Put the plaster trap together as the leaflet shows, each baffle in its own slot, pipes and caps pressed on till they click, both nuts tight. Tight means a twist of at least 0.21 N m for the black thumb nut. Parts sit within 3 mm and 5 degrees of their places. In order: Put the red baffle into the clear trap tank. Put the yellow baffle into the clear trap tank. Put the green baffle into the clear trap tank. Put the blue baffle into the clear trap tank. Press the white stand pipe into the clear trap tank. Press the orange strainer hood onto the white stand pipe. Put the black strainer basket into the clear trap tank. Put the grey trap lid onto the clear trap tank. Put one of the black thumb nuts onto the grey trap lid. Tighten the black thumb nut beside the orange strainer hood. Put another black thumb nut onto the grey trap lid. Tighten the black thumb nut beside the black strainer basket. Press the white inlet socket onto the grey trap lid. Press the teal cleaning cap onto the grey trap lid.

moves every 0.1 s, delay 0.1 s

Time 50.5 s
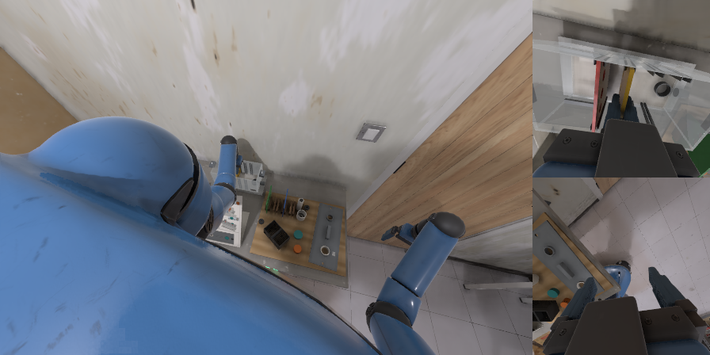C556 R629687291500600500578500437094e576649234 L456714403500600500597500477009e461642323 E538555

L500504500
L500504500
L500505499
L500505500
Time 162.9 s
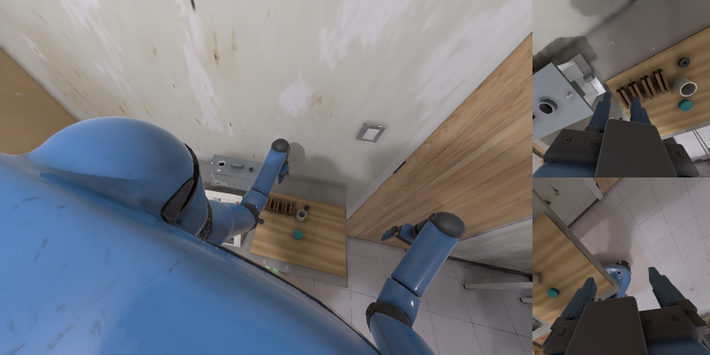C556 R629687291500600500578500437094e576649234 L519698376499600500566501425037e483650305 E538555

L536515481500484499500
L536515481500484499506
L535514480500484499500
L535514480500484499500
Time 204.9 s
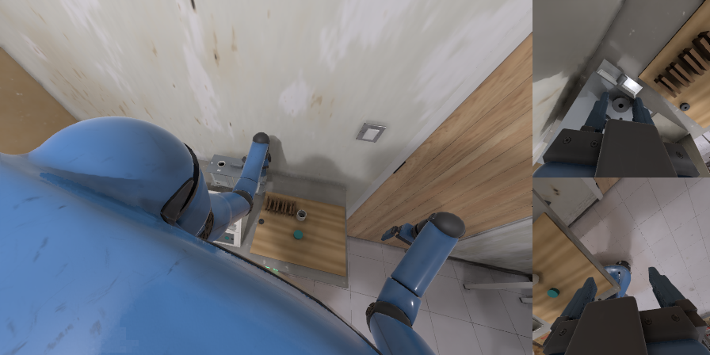C556 R629687291500600500578500437094e576649234 L495703396499600500533501406044e476645317 E538555

L500499500500470500500
L500499500500470500500
L500499500500470500500
L500500499500470500500
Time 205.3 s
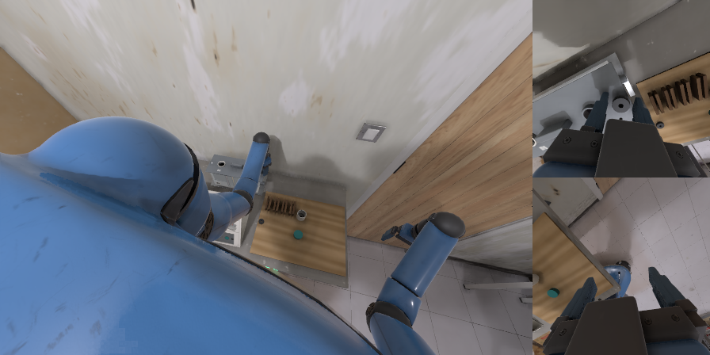C556 R629687291500600500578500437094e576649234 L495702396499600500568501427044e476645317 E538555

L500500499500470500500
L500500500500471500500
L499500500500471500500
L499500500500470500500
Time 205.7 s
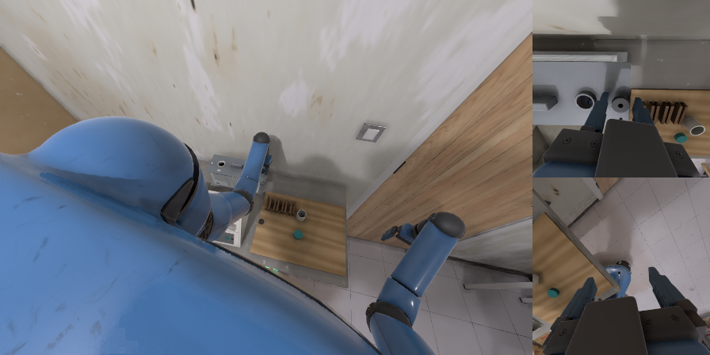C556 R629687291500600500578500437094e576649234 L495702396499600500594501465044e476645318 E538555

L500499499500470500500
L500499499500470500500
L500500499500470500500
L500500500500476500500
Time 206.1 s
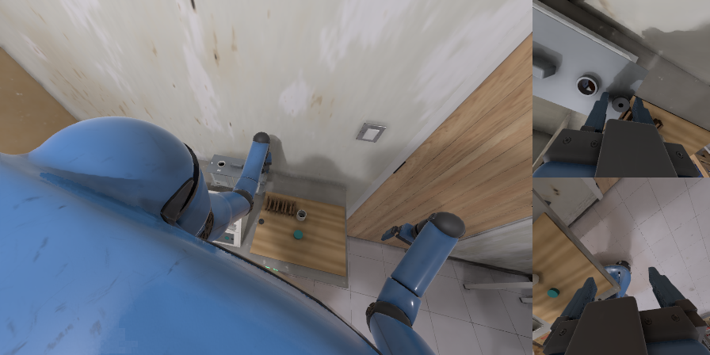C556 R629687291500600500578500437094e576649234 L494702395499600499599501511044e476645318 E538555

L500500500500488500500
hold
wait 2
L500499500
hold
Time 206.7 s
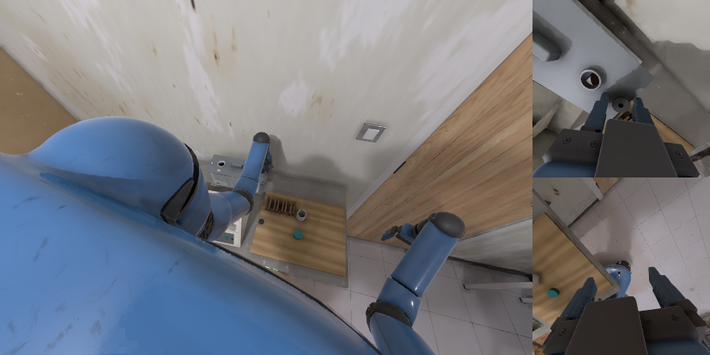C556 R629687291500600500578500437094e576649234 L495702395499600499596501527044e476645318 E538555

hold
hold
L499500500500500500496
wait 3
L500499500500500500505
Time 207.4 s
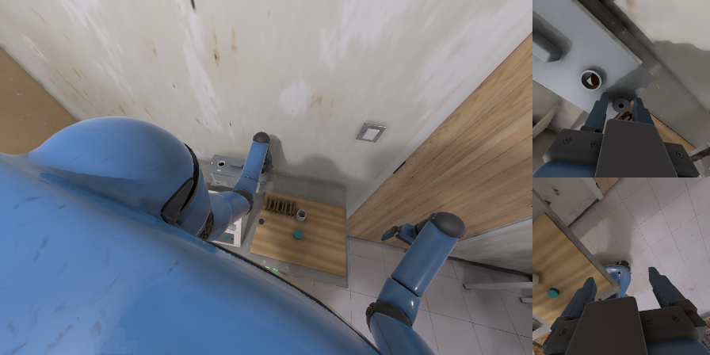C556 R629687291500600500578500437094e576649234 L494702395499600499596501527043e476645318 E538555

L500499500500500500505
L500500500500500500505
L500500500500500500505
L500500500500500500505
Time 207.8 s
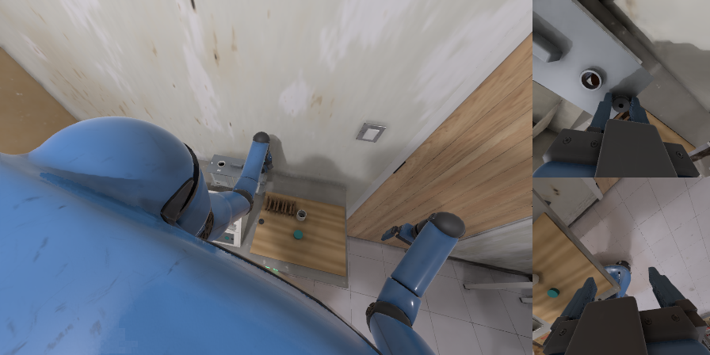C556 R629687291500600500578500437094e576649234 L494702395499600499596501527033e476645318 E538555

L500500499500500500505
L500500499500500500505
hold
hold
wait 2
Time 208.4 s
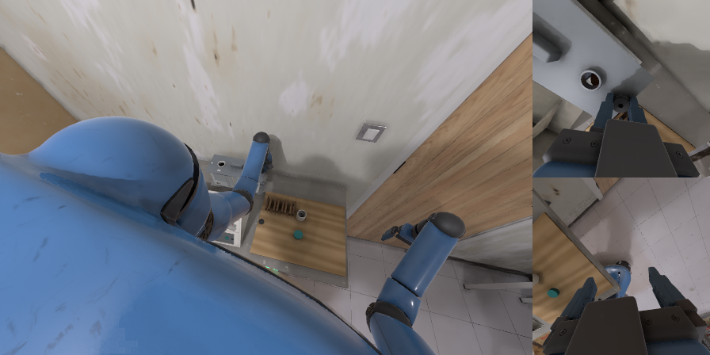C556 R629687291500600500578500437094e576649234 L494702395499600499596501527028e476645318 E538555

hold
hold
L500499500
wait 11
L500499500500508500500
L500499500500523500500
L500500500500534500500
L500500500500538500500
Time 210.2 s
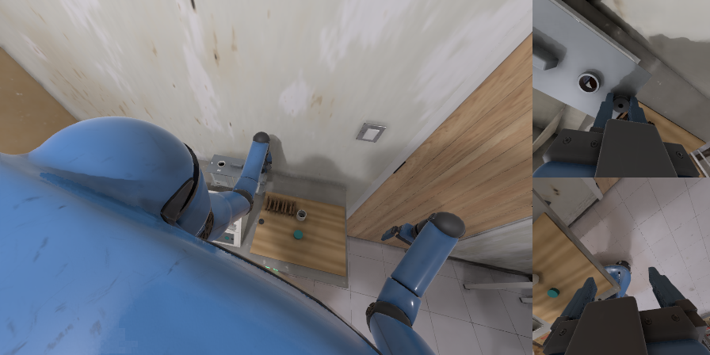C556 R629687291500600500578500437094e576649234 L494702395499600499600501504028e476645318 E538555

L500500500500539500500
L500500500500539500500
L500500500500539500500
L500500500500538500500
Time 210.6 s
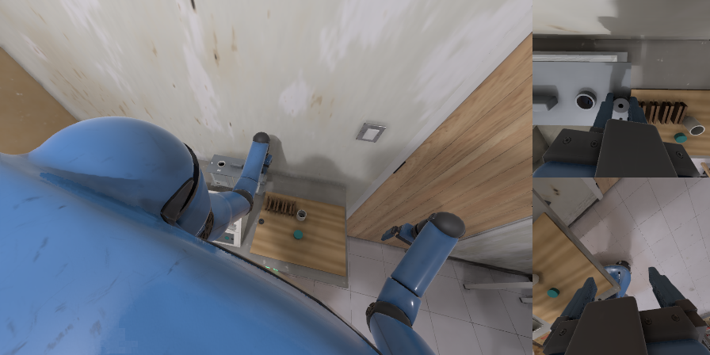C556 R629687291500600500578500437094e576649234 L495702396499600500588500453028e476645318 E538555

L500500500500538500500
L500500500500539500500
L500500500500539500500
L500500500500539500500
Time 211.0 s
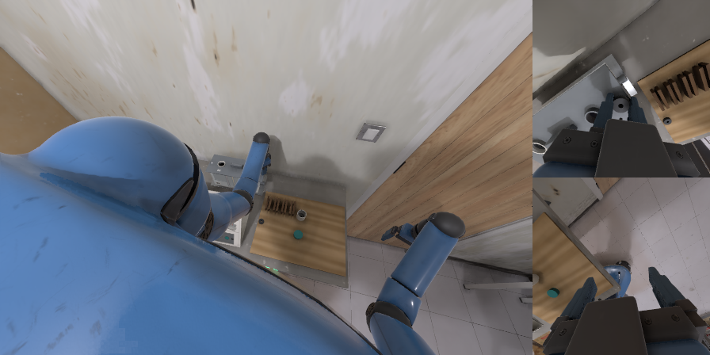C556 R629687291500600500578500437094e576649234 L495703396499600500547501412028e476645318 E538555

L500500500500538500500
L500500500500538500500
L500500500500539500500
L500500500500539500500
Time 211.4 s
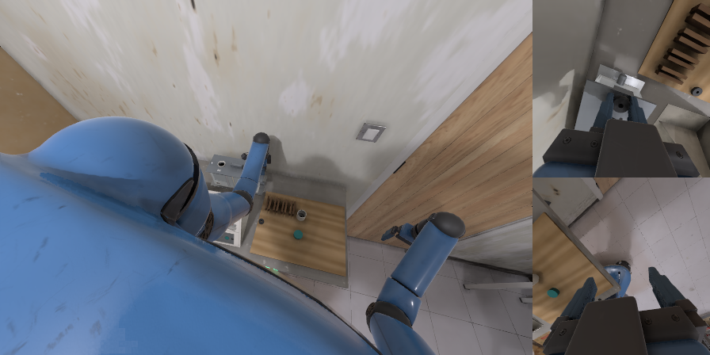C556 R629687291500600500578500437094e576649234 L495703396499600501481501402028e476645317 E538555

L500500500500538500500
L500500500500538500500
L500500500500539500500
L500500500500539500500
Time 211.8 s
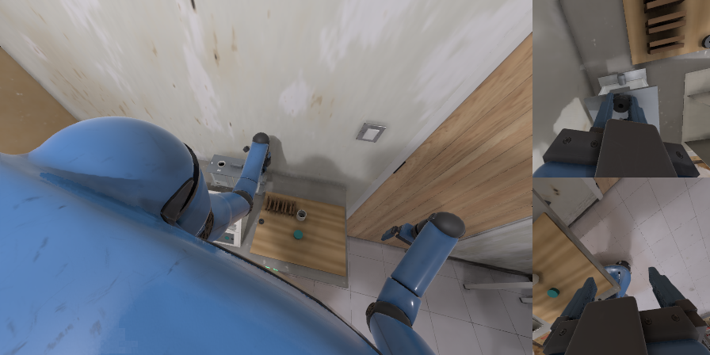C556 R629687291500600500578500437094e576649234 L495703395500600501435501424028e476645317 E538555

L500500500500539500500
L500499500500531500500
L500499500500515500500
hold
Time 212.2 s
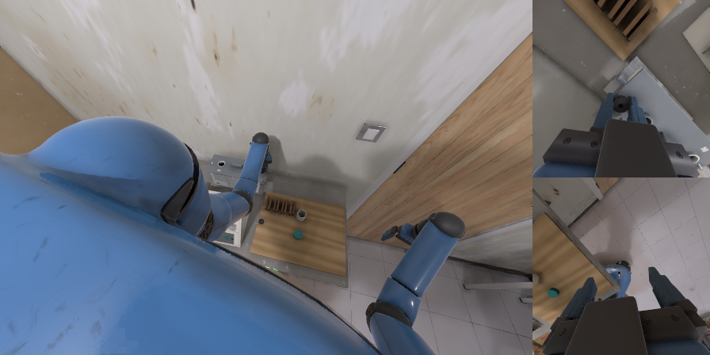C556 R629687291500600500578500437094e576649234 L495703395500600501404501472028e476645317 E538555

hold
L500500500500500500516
hold
hold
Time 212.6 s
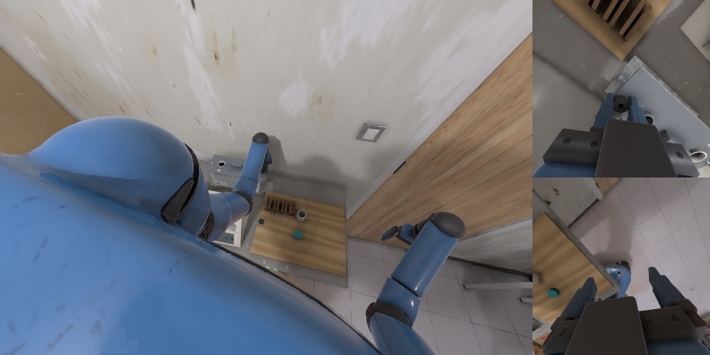C556 R629687291500600500578500437094e576649234 L495703395501600501404501473029e476645317 E538555

hold
hold
hold
L500499499
hold
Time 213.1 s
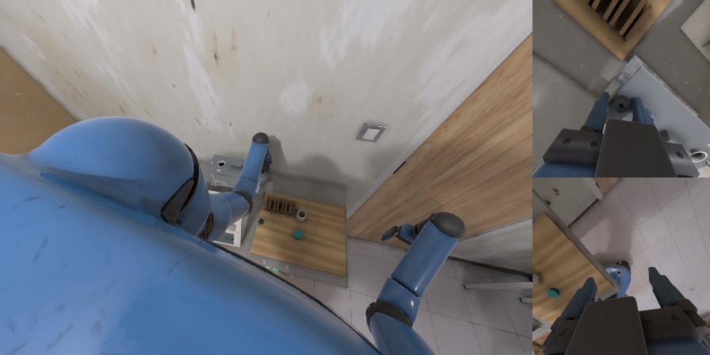C556 R629687291500600500578500437094e576649234 L495703395500600501404501473044e476645317 E538555

hold
hold
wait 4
L500500500500494500500
L499500500500482500500
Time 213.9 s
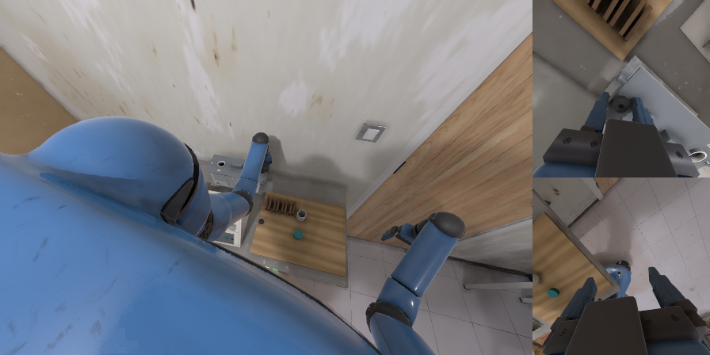C556 R629687291500600500578500437094e576649234 L495703395500600501404501473044e476645317 E538555

L499499500500473500500
L500499500500470500500
L500500500500470500500
L500500501500470500500
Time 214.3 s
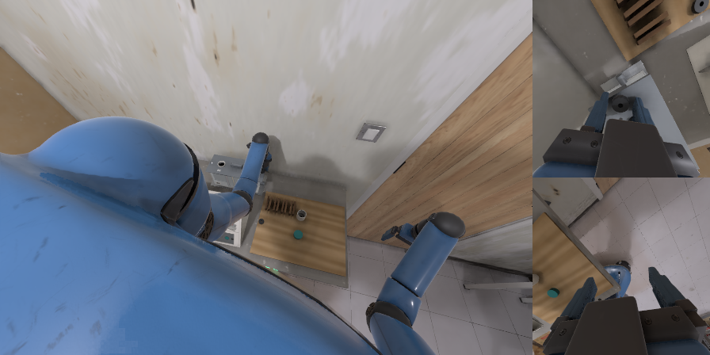C556 R629687291500600500578500437094e576649234 L495703395500600501423501436044e476645317 E538555

L500500500500470500500
L500499500500471500500
L500499500500471500500
L500500500500470500500
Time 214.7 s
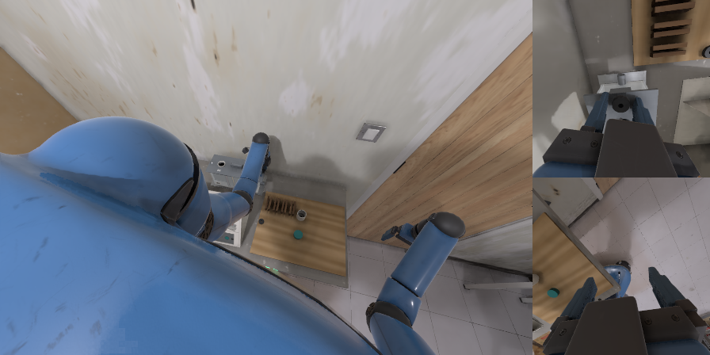C556 R629687291500600500578500437094e576649234 L495703396500600501455501411044e476645317 E538555

L500500499500470500500
L499500499500470501500
L499500500500470501500
L500499500500470500500
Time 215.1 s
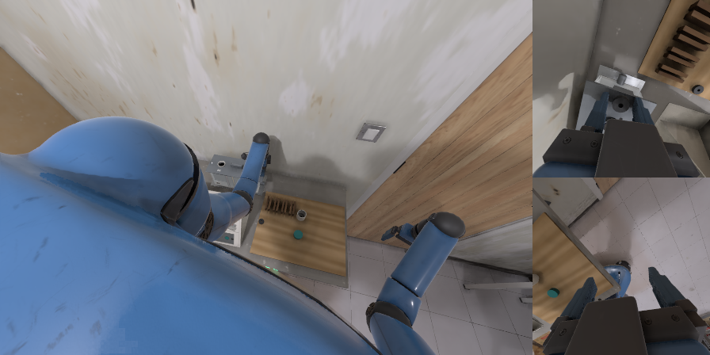C556 R629687291500600500578500437094e576649234 L495703395499600501505501400044e476645317 E538555

L500499500501470500500
L500500500501470500500
L500500500500471500500
L500499500500471500500
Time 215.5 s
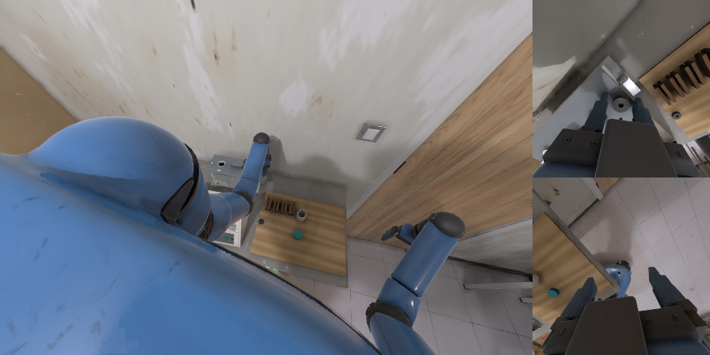C556 R629687291500600500578500437094e576649234 L495703396498600501550501413044e476645317 E538555

L500499500500470500500
L500500499500470500500
L500500499500470500500
L500500499500470500500
